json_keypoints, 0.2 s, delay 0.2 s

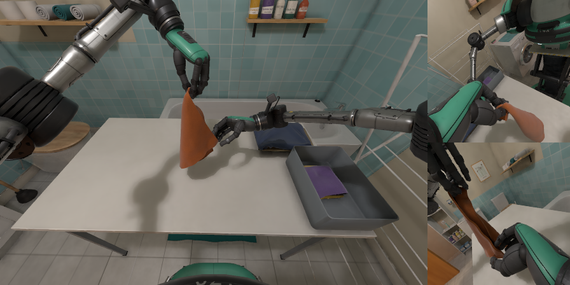R 478 -18 222, -63 67 -39, 72 69 2, 24, tips 15 28 124, 21 66 125, 4 66 125, -12 67 122, -27 69 109. L 486 59 390, -12 6 -99, 44 90 0, 0, tips 17 -40 125, 21 -52 126, 8 -52 125, -12 -47 122, -28 -49 109. Base. Head 0 41. Camera 110 0 573, 71 0 -70, 0 -100 0
{"right": {"points": [554.0, -98.3, 268.6, 462.1, -33.1, 221.9, 493.6, -2.8, 222.6], "thumb": [15.1, 27.5, 124.1], "index": [21.0, 66.2, 125.1], "middle": [4.0, 66.2, 125.2], "ring": [-12.2, 67.0, 121.6], "little": [-27.5, 68.7, 109.4]}, "left": {"points": [500.6, 52.1, 509.0, 490.4, 67.7, 390.0, 481.7, 49.7, 390.0], "thumb": [16.6, -40.5, 124.7], "index": [21.4, -52.4, 126.3], "middle": [8.4, -51.6, 125.2], "ring": [-12.3, -47.4, 122.0], "little": [-27.9, -48.6, 109.5]}, "base": [0.0, 0.0, 0.000], "head": [-0.001, 0.721]}

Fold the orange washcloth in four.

{"right": {"points": [546.7, -90.5, 265.1, 454.8, -25.4, 218.3, 486.3, 4.9, 219.0], "thumb": [15.1, 27.7, 124.2], "index": [21.0, 65.7, 124.6], "ring": [-12.3, 66.9, 121.7], "little": [-27.4, 68.6, 109.3]}, "left": {"points": [500.5, 52.0, 509.1, 490.4, 67.6, 390.1, 481.7, 49.6, 390.2], "thumb": [21.5, -84.5, 97.6], "index": [18.1, -24.6, 112.0], "middle": [4.8, -38.7, 118.0], "ring": [-12.3, -47.3, 122.0], "little": [-27.8, -48.6, 109.5]}, "base": [0.0, 0.1, 0.000]}
